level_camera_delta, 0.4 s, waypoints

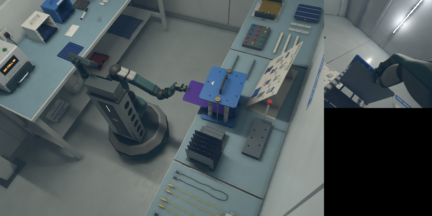R -68 1460 1014, 92 -5 -40, -4 -100 4, 0, tips 15 42 124, 24 52 125, 7 52 125. Base. Camera 1564, -14 85 52, 99 16 0

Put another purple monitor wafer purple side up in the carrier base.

R507500498500500500500t502519492i498492497m499491495 B499500500
